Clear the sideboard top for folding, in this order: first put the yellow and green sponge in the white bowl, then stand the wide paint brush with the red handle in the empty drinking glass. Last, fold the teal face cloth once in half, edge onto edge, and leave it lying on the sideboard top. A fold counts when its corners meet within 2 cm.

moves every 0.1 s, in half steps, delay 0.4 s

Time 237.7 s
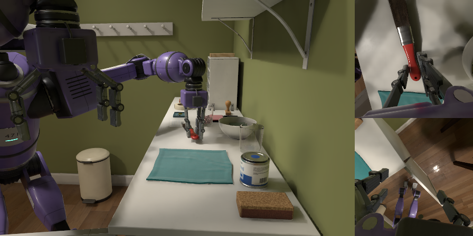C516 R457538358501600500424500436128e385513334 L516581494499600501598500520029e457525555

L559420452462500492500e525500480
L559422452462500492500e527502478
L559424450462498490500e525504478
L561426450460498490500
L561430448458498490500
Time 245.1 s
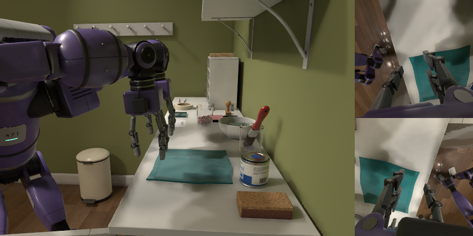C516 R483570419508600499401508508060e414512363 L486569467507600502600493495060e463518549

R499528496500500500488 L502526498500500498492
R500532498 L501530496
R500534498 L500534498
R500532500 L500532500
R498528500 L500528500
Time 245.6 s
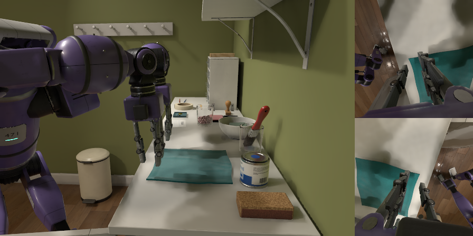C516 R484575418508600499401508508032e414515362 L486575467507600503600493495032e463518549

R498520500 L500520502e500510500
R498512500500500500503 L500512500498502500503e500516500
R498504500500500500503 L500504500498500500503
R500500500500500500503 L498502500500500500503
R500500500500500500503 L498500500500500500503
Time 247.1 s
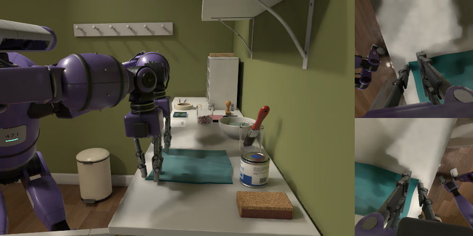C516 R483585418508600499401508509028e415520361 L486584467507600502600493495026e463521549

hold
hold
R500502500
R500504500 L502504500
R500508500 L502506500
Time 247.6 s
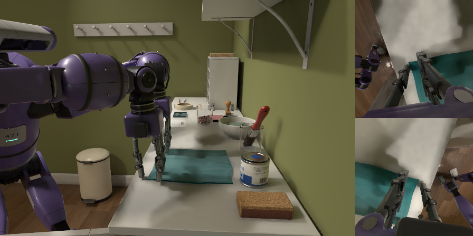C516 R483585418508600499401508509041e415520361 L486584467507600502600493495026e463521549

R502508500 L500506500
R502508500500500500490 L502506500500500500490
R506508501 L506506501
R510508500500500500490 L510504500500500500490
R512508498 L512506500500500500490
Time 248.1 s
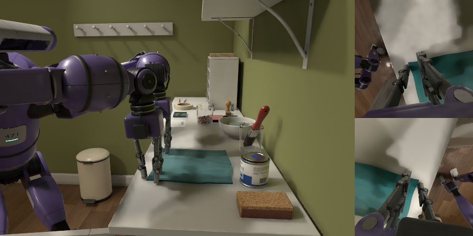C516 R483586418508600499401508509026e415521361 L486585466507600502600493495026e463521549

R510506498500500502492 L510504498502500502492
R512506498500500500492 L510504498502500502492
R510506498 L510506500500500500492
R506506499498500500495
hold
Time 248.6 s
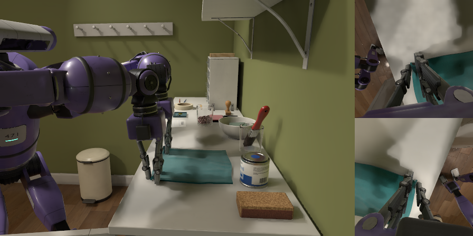C516 R485586418508600499401508508014e416521361 L488586466508600502600492495016e463521549

hold
R500504498
L500504500502500500495
hold
hold
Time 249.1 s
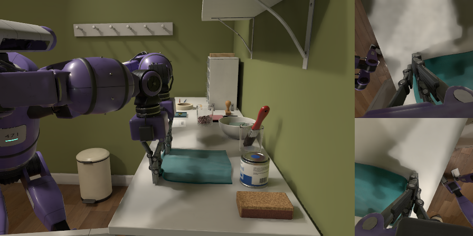C516 R487587418508600499401508508000e416522363 L490586466507600501600493495004e464521548

hold
R502496498 L502494500500500502500
R504486497 L506482499
R510468498500500498500 L514464500
R514452500499500494500 L520450501
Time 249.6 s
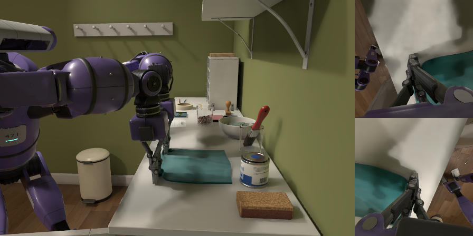C516 R487587418508600499401508508000e416522363 L490586466508600502600492495000e464521548

R518448499499500494500 L522448501500500502500
R522454499499500496500 L524452498
R520468499499500496500 L520466497
R512482500 L512480498
R506492499
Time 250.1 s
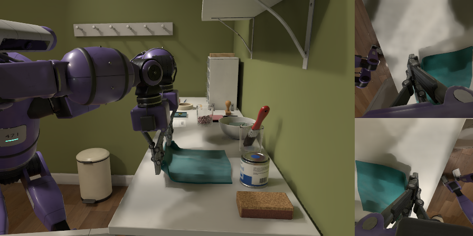C516 R489579417511599499401511508000e416519363 L493577466507600502600493495000e465521547

L502498500500500502500
hold
R500500500
R502498500 L500500500
R508492499500500498500 L508494499
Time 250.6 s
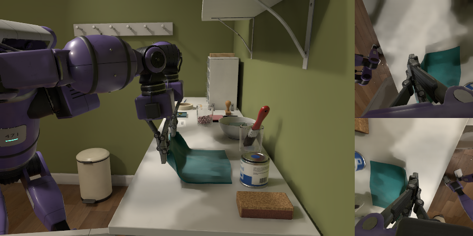C516 R493572417513599499401513508000e417515366 L497571466505600502600495495000e467521545

R518486497499500496500 L520490497
R538478494499500496500 L536482496
R556474493501500494500 L550476496500500502500
R570478495501500492500 L564478496e524488470
R578486496498500490500 L576484492500500502500e527482463
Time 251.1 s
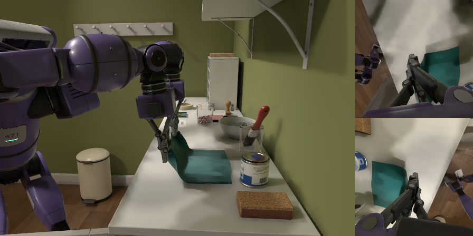C516 R494571417514599498401514508000e417515366 L498570465505600502600495495000e468521545

R581502498498500488500 L580502494500500502500
R579520498498500488500 L578520496500500502500
R570536497498500488500 L572536495500500502500
R560548497498500488500 L564546494
R546554497498500488500 L548550495500500500500
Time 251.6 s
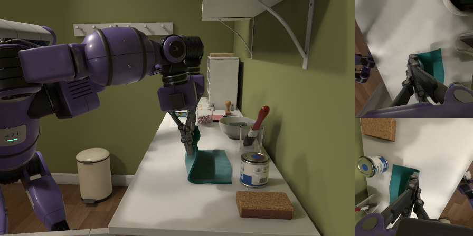C516 R511566415520598499402520508000e422514378 L515565464502600502600498495000e473518538

R534554497498500490500 L532550497
R520546497 L518546497
R510536498499500496500 L510538498500500500500
R504524499499500496500 L506524499
R502516500 L502516498
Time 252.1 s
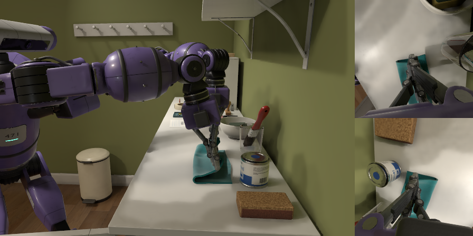C516 R528577415528596498405529508000e428523392 L531576462499600502600501495000e479517529

hold
hold
hold
R494502499 L496500499
R490502500 L492500499
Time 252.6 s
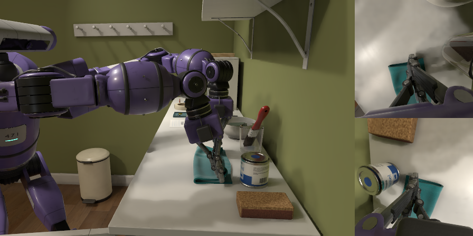C516 R530585414531595498405531508000e429528393 L534583462499600503600501495000e481517527

R490502500 L492500499
R492502501500500500522 L494500501500500500522
R496500501
R498498500 L498498502
L500496502
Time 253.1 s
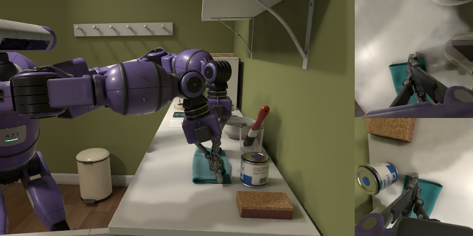C516 R528585414531595497405532508000e428528390 L532583462499600503600501495000e481517527

R500498500 L502496500
R498498500 L502496500
R500498502 L500496500
R498494502 L500492498
R496486501 L502488498
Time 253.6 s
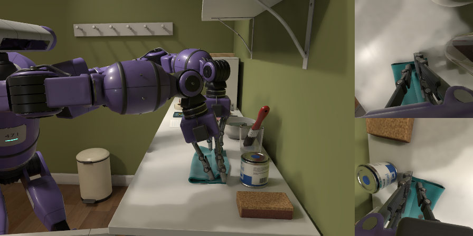C516 R527584414532595497405532508021e428527388 L532583462499600502600501495022e480517528

R492474499 L502476500
R488462498500500500507 L498462502500500500506
R480448499 L496448503
R471440498501500504535 L490440504500500500533
R463434498501500508500 L477436506
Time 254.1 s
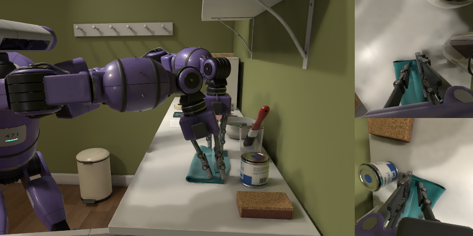C516 R526581414531595497405532508022e427525387 L532579462499600503600501495022e480517528

R453432499502498510540 L463436508502500500540e490496514
R449436500500498512536 L455444507502500500533e488496516
R451448498500500514528 L455456507500500502534e488498516
R464464500502500512500 L467470507
R476480502501500508500 L481482507
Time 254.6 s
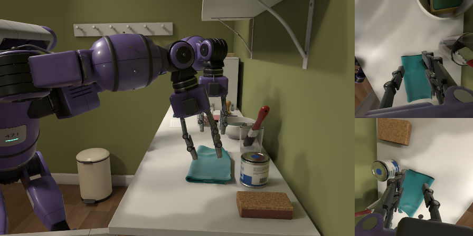C516 R519566414528596498404528508062e424517382 L528565463500600502600500495059e479518529

R488490502 L490492504
hold
hold
hold
hold
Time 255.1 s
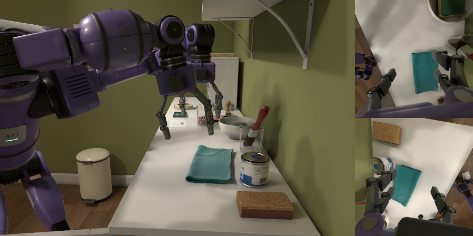C516 R509555414520598498402520508100e421509378 L519555465500600502600501495100e477517533

L504502499500494500503
L508506501500484500492
L514512500500470500500
L520518499500456500483
L524522500500446500500
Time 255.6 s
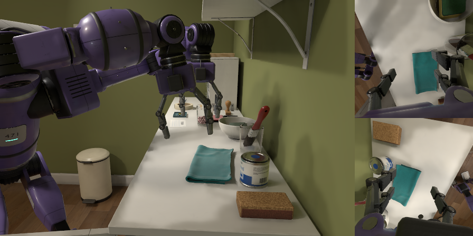C516 R509555414520598498402520508100e421509378 L519555465499600503600501497100e477517533

L526524500500440500474
L528526498500436498500
L528524496500436498492
L530524495500436500500
L532526495500436500491
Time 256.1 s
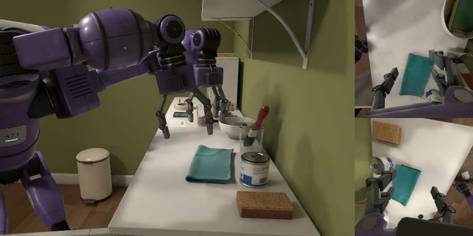C516 R509555414520598498402520508100e421509378 L524559465498600502594501534079e477517532

L530528495500436500500
L526526498500438500493e506492487
L524522498500444498500
L522518499500452498500
L516514500500466498500
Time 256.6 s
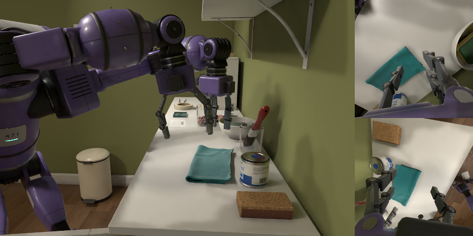C516 R509555414520598498402520508100e421509378 L533567463497600501556501583058e480517528

L510510500500480500500
L504506499500492500500
L502502500500498500503
L500500500500500500503
L500500500500500500503
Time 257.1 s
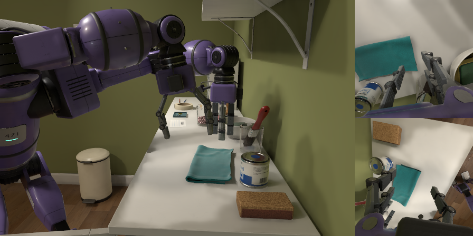C516 R509555414520598498402520508100e421509378 L539572463497600500515501599052e482516525

L500500500500500498503
L500500500500500498503
L500500500500500500495
hold
hold
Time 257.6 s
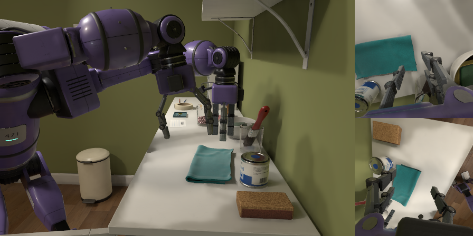C516 R509555414520598498402520508100e421509378 L539572462497600499513501599054e482516525

hold
L500504500500500500490
L500510500500500500481
L500518500
L500524500
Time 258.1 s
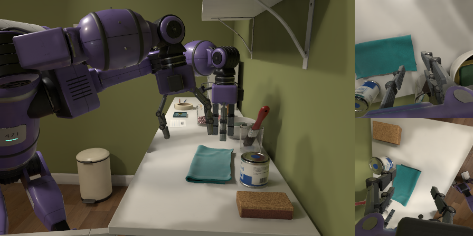C516 R509555414520598498402520508100e421509378 L539573462497600499513501599050e482516525

L502528498
L504532497
L500530500
L498524500500500500503
L500516500
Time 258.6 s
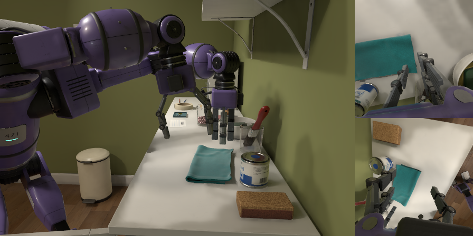C516 R509555414520598498402520508100e421509378 L539577462497600499513501599031e482516525

L500508500500500500496
L500504500
L500502498500500500486
L499502496
L499500494500500500481
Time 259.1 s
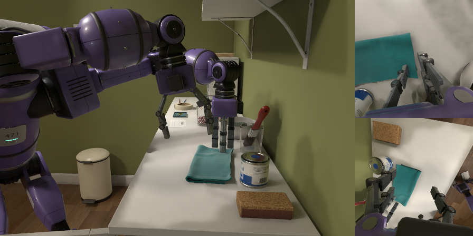C516 R509555414520598498402520508100e421509378 L539583462497600500513501599033e482517524

L501500494
L501500494500500500495
L499500492
L499498494500500500497
L501498494
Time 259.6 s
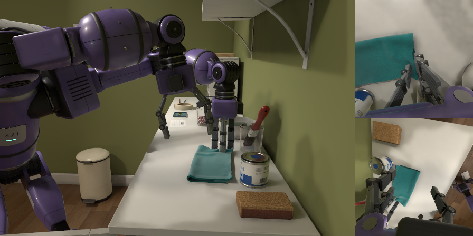C516 R509555414520598498402520508100e421509378 L539584461497600500513501599015e482517524

L501500494500500500495
L499502494
L499500496
hold
hold
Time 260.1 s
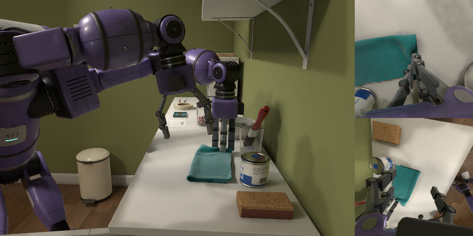C516 R509555414520598498402520508100e421509378 L539584459497600500513501599002e483517523

L498496500
L496490501
L492482499
L490478500
L492480501
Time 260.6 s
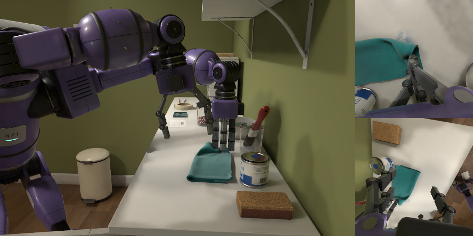C516 R509555414520598498402520508100e421509378 L539584459497600500513501599000e483517522

L494486501
L498494498
L500498498
hold
hold
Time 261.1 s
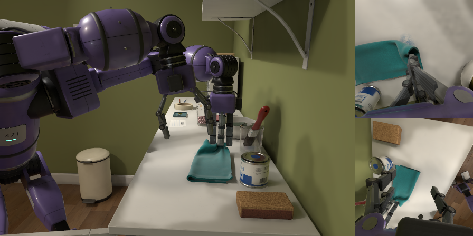C516 R509555414520598498402520508100e421509378 L537579459497600500513501599000e483517523

L492502503
L487506506
L489512508
L493518507
L497520507
L501514504500500500528
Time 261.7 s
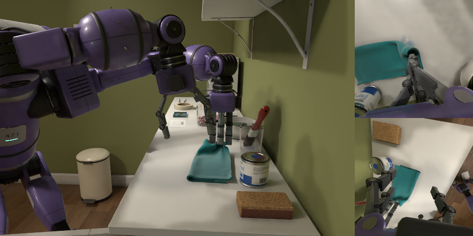C516 R509555414520598498402520508100e421509378 L536578459497600500513501599000e482517524

L500506502
L501500504
L501498508
L502496510
L502494510
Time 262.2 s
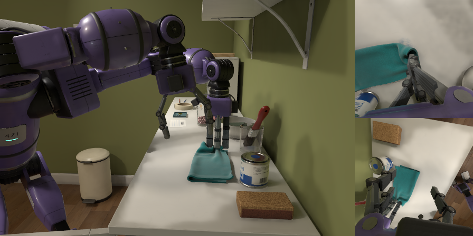C516 R509555414520598498402520508100e421509378 L535582461497600500513501599000e481517526

L502494510
L501492506
L501486504500500500506
L498474502
L494462503500500500517
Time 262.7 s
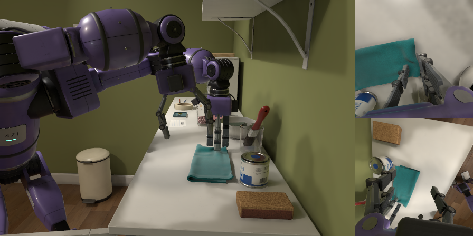C516 R509555414520598498402520508100e421509378 L535582463497600500513501599028e481517527

L492456499
L491458495500500500514
L493468493
L495478495
L498488498
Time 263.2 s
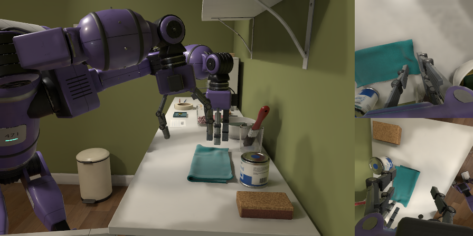C516 R509555414520598498402520508100e421509378 L534574464497600499513501599043e480517529

hold
hold
R491500495 L497502496500506500500
R478498489500500502500 L495500491500516500500
R458494478501500504500 L489498483500530500500
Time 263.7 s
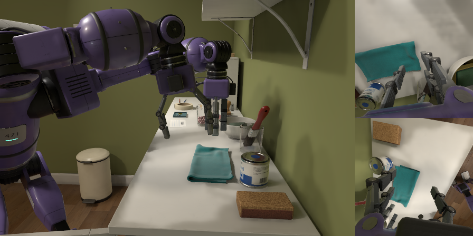C516 R509555414520598498402520508100e421509378 L533568463497600499513501599050e480517528

R441490471501500506500 L486498478500540500500
R426488465501500506500 L487500470500550500500
R416486465499500508500 L487502466500558500500
R413486459500500510500 L484502464500560500500
R412486457502500510500 L481500467500560500500
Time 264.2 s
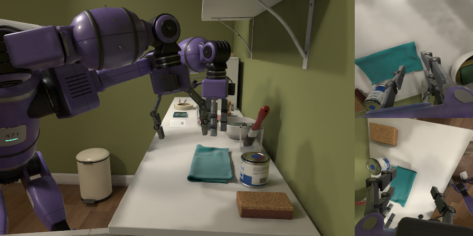C516 R504555412519598498402519508100e418508373 L532568461497600500525501597050e480517528

R410486455502500510500e442490438 L481498467500560500500
R408486456502500510500e438488443 L481498469500560500500
R410486457502500510500e437488447 L483498470500560500500
R411484459500500512500 L485498468500562500500
R411484461500500512500 L484500464500562500500
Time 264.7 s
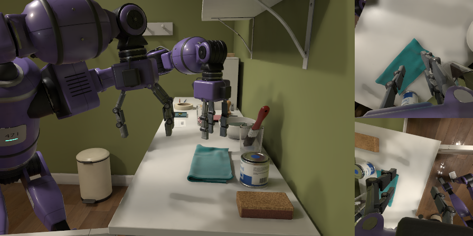C516 R479550400513599499401513508100e401504350 L526568451498600502576501565050e483517522

R411488463502500510500 L486500464500560500500
R419488462501500508500 L486500464500560500500
R430488466499500508500 L485500466500560500500
R450490477501500508500 L485500466500560500500
R470494487501500506500 L487500466498560500500
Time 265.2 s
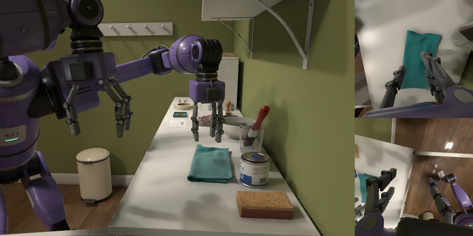C516 R457547390506600499400506508100e387502339 L522568444499600503598501518049e485516518

R485496494 L488502463500560500500
L492502465500560500500
R500500500 L503504465500560500500e511500468
Re498494502 L513506466500560500500e511504466
L523510464500560500500
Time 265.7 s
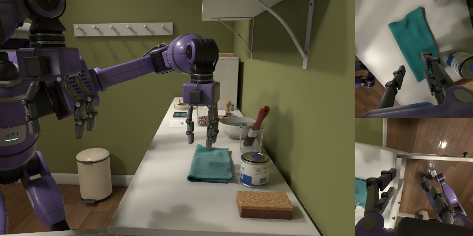C516 R440544383501600500400501508100e374503332 L518568434500600503592501460049e487514512

L530508461498560500500
L532510461500560500500
L533510463500560498500
L531510467500554498500
L526508472500546498500
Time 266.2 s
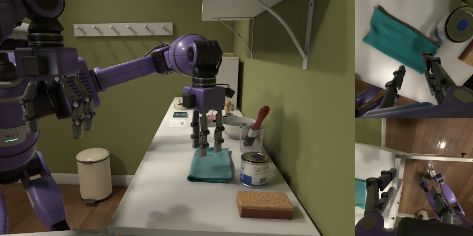C516 R440544383500600499400500508100e374502332 L520569424502600502554501416050e490514502

L517506481498532500500
L510504488498520500500
L505502495500510498500
hold
L500500500
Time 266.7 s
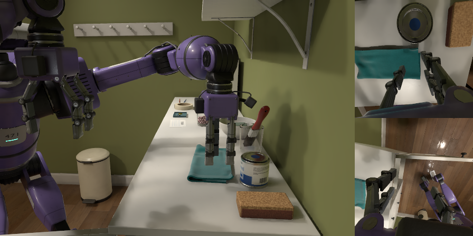C516 R440544383500600499400500508100e374502332 L529572415502600501504501400050e492513489

hold
L500502500500500500491
L500504498500498500500
L501510496500496500482
L501518496500496500500
L499526496500496500489
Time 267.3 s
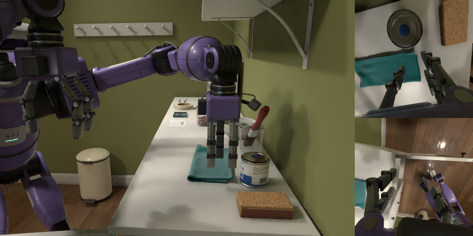C516 R440544383500600499400500508100e374502332 L531572413503600501495501400050e492513488

L498528498
L500528500
L502528502
L502526502
L500518502e503514506
